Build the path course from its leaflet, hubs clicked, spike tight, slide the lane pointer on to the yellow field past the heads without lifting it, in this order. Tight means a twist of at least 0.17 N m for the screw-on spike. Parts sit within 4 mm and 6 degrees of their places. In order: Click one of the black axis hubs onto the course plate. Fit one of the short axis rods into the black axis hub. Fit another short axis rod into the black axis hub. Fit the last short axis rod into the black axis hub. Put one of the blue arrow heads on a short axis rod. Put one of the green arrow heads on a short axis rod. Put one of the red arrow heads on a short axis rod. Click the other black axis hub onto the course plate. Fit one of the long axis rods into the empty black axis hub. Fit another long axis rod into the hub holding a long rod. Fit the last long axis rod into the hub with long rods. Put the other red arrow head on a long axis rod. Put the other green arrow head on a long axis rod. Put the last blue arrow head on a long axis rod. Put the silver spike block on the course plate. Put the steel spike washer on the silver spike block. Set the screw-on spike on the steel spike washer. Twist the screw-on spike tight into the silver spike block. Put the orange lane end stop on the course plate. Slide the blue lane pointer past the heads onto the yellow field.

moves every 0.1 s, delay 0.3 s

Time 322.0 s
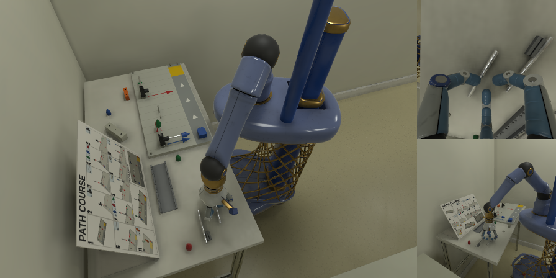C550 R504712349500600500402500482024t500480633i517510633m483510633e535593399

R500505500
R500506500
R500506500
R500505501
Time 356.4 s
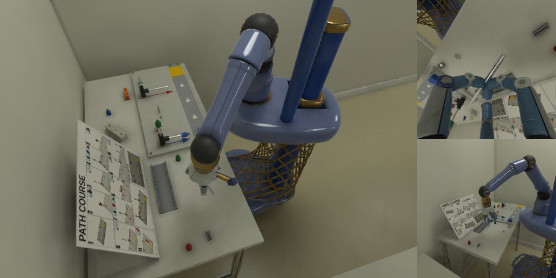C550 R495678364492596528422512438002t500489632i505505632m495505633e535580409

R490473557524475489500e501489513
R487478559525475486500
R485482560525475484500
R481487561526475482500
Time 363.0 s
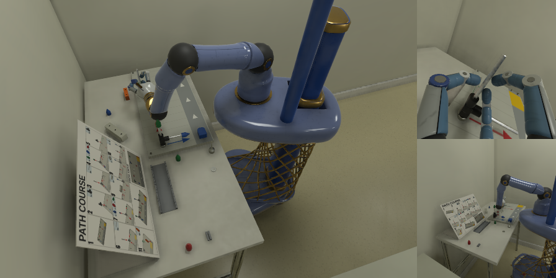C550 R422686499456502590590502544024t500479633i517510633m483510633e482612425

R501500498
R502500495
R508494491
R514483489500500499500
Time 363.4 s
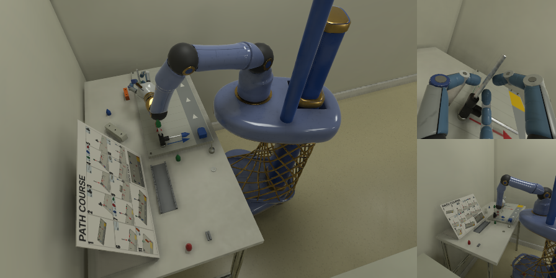C550 R422686499456502590590502544024t500480633i517510633m483510632e482612425

R519468493
R521455502
R523449505
R525449502
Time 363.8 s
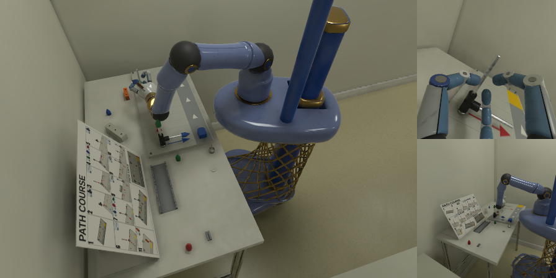C550 R426681495456503590590501544024t500480633i517510633m483510632e487604423

R515462488
R498481473
R484495469
R480500478
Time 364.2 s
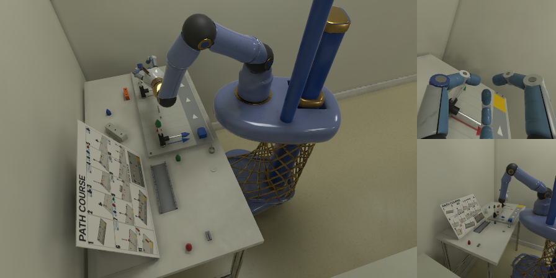C550 R436661495455503589589501545024t500480633i517510633m483510632e500585427

R485500489500500501500
hold
hold
hold
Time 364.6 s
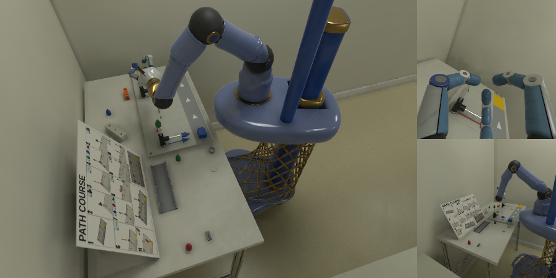C550 R430658485456503590590501544024t500480633i517510633m483510632e500587424

Rt500497503i503501503m497502503
Rt500483512i515508512m485509512
Rt500463516i535520516m465520517
Rt500452511i542525511m458525511
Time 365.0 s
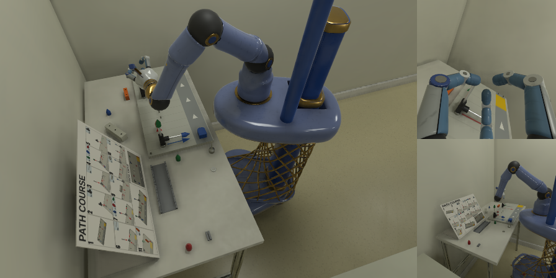C550 R429658485456502590590502544024t500480633i517510633m483510633e499588424

Rt500457502i536521502m464521502
Rt500473497i523513497m477514497
hold
Rm495503499
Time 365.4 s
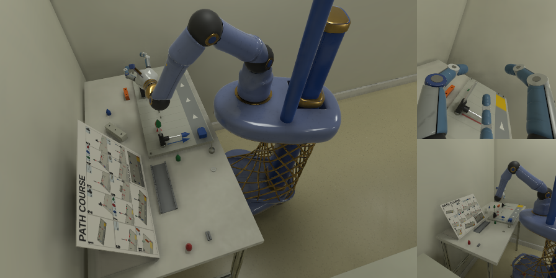C550 R429658485456502590590502544110t500437650i555532650m446531650e499588424

Rt500500499i501500500m499500500
R499500497t500511500i495497500m506497500
R500501493499501501500t500514500i490494500m510494500
R500504480495503503500t500512500i491495499m509495499
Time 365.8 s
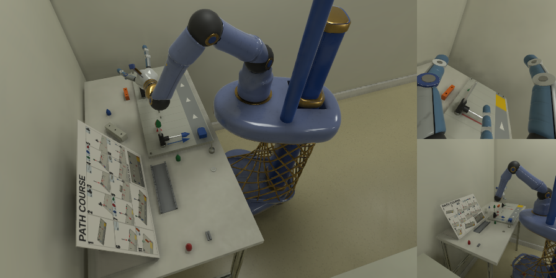C550 R429658485456502590590502544142t500418647i570540647m429541647e499588424

R501507464491505506500t500507500i491495499m509495499
R502509450486508510500t500504500i491495500m509494500
R503511442482510513500t500504500i489494500m510494500
R503512439480513514500t500505500i489494500m510494500
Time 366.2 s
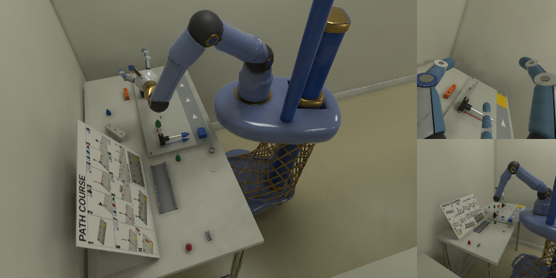C550 R429659479458505591591506542122t500433647i560535647m439535647e500588423

R505512438478515515500t500507500i490494500m510494500
R506511438476517516500t500507500i490494500m510494500
R507511439475518517500t500508500i490494500m510494500
R508511441475520517500t500508500i490494500m510494500
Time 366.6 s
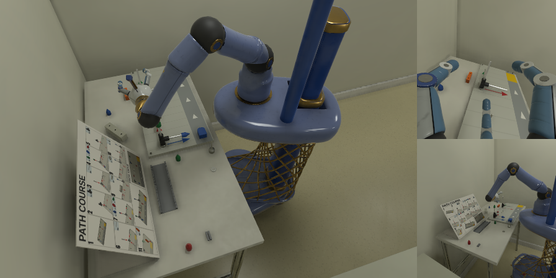C550 R430664455470522593592532522100t500438647i548528647m451528647e501592418

R509511443475522516500t500508500i489494500m510494500
R509510446475523515500t500508500i491495500m510494500
R510510448475524514500t500511500i495498500m505498500
R511510450476526513500t500512500i497498500m504498500
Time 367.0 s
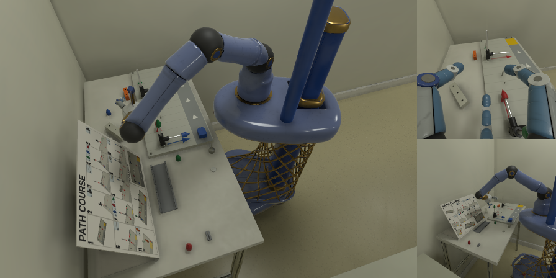C550 R434670429486548586582555483075t500448647i537521647m463521647e499598415

R512509452477527511500t500512500i498499500
R512510452477527509500t500502499i494496498m507496498
R513509453478528508500t500502500i499500500m501499500
R513510454479529506500t500502500
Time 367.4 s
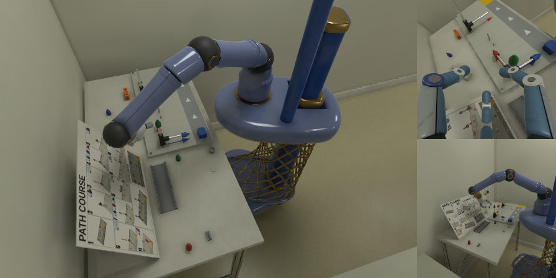C550 R438675407501574568556556438056t500462647i530517647m470517647e496603414

R514510455479530504500
R515510454479531503500
R515510453480531501500
R516511453481531498500
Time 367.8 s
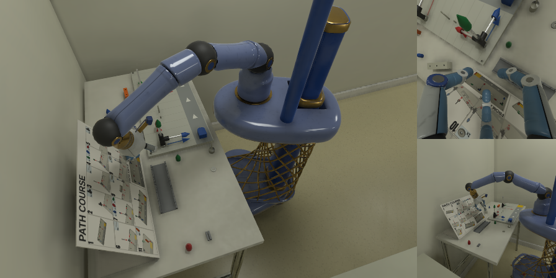C550 R444679386514591540519537409050t500466647i528516646m472516646e495605414

R517512453481531496500
R520512452482532495500
R522512450482532493500e503493501
R525513448483531490500
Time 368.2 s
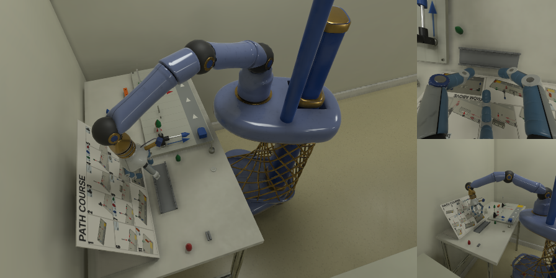C550 R451684365523597506477511403050t500467647i528517647m472516647e494604415

R527513448484530489500
R529514449485529488500
R531514449486526487500
R530517453488523487500
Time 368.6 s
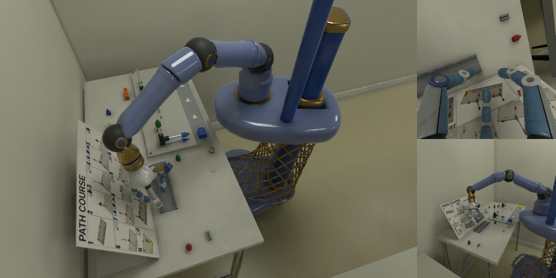C550 R460689342529591471438495422050t500467647i528517647m472516647e495603415

R527522459491519489500
R518522472493513492500
R509519488496507496500
R501512498
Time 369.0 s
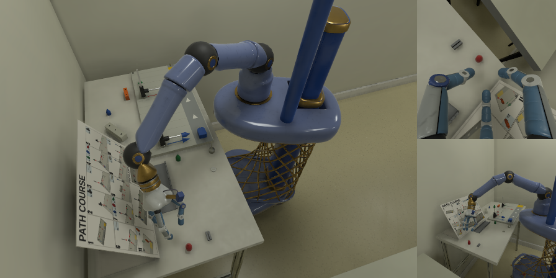C550 R473695321530579446414498449050t500467647i528517647m472516647e496607411

R500505501499501500500
hold
hold
Rt500497500i500499500m501500500
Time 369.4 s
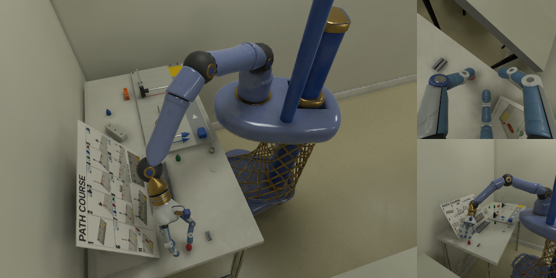C550 R476701315529575440410500457050t500467647i528517647m472516647e495611411

Rt500492500i497498501m503498501
hold
Ri497498501m503498501
Ri497498501m503498501
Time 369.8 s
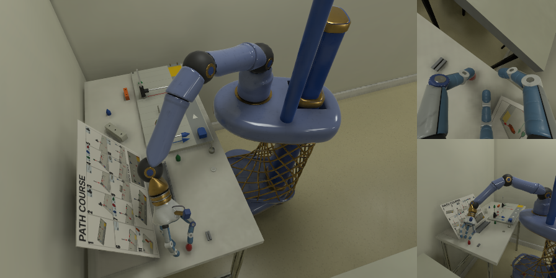C550 R476702315529574440410500457050t500465647i528516647m472516647e494610411

Ri497498501m503498501
Ri497498501m503498501
Ri497498501m503498501
Ri497498501m504498501
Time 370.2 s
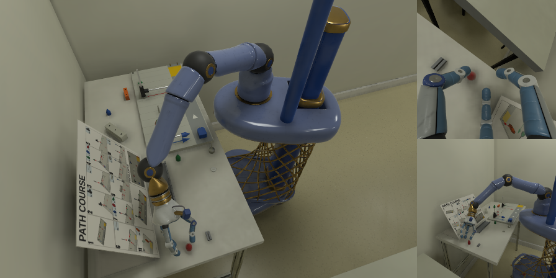C550 R476702315529574439410500457048t500459647i524514648m476513648e494610411

Ri496498500m504498500
Ri495497500m505498500
Ri495497499m506497499
Ri494497499m506497499
Ri494497498m506497498
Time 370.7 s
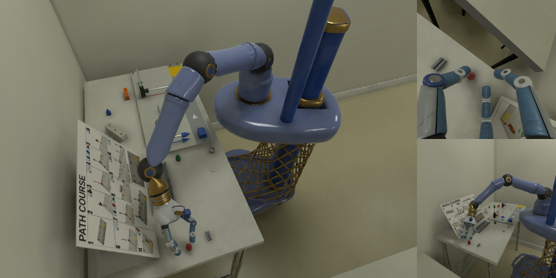C550 R476702315529574439410500457042t500459647i520511649m480511649e494610411

R501502501i494497498m506497498
R501504501i494497498m506497498
R502505501i495497498m505497498
R502505501i495497498m505497498
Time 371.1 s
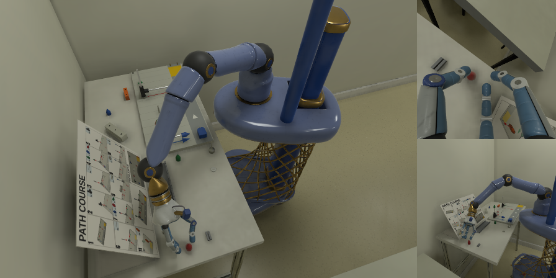C550 R476702315529574439410500457032t500459647i513508648m487508648e494611411

R502505501
R502505501i497498499
R502505501
R502505501
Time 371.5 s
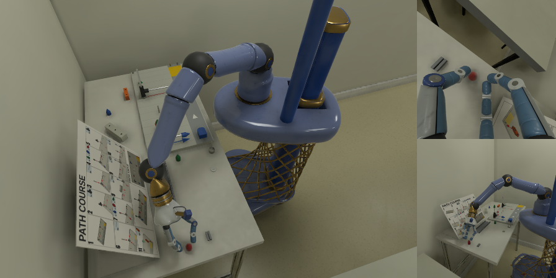C550 R477704315528574439410500457023t500459647i508504646m493504646e494611411

R501505501
R501505501
R501506501
R502506500
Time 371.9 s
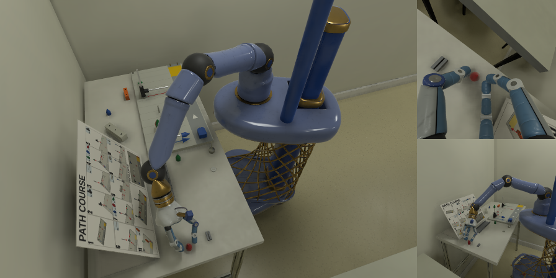C550 R478706316529574439410500457022t500459647i507503646m493503646e494612411

R501505500
R501505500
R501505501
R501505501
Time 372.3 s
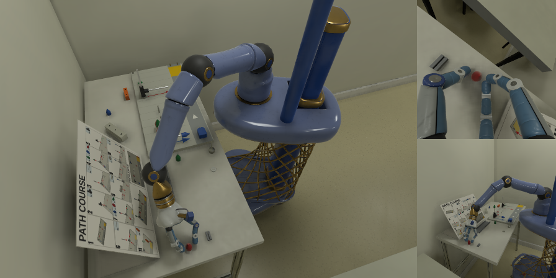C550 R478709316529574439410500457022t500459647i507503646m493503646e493614411

R500505500
R500505500
hold
R501502500m501500500
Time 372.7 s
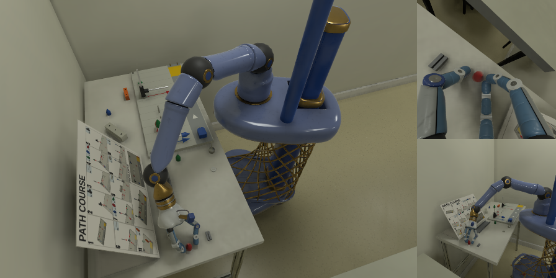C550 R478711316529574440410500457022t500459647i507503646m493503646e493615410

R500499500
hold
R500500500
hold
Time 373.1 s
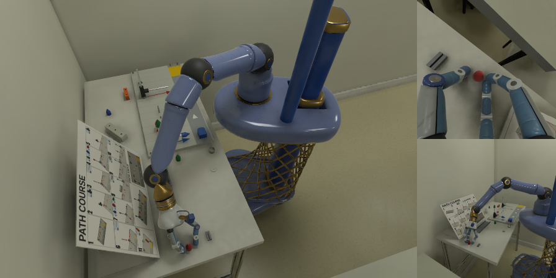C550 R478711316528574439410500457021t500459647i508503646m494503645e493616410

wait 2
R501499500t500505500i496499501m502499501
hold
Rt500505500i496499500
R500499500t500505500
Rt500505500
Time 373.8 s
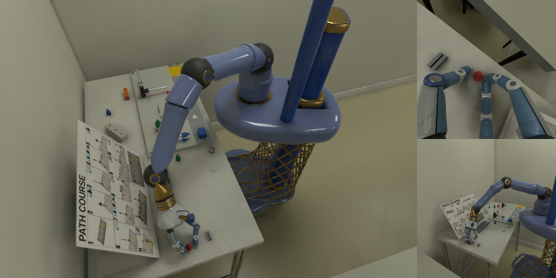C550 R478711316528574439410500457019t500463647i507503648m494503647e493615410

Rt500505500
R500500500t500505500
Rt500505500
Rt500502499i494498497m505498498
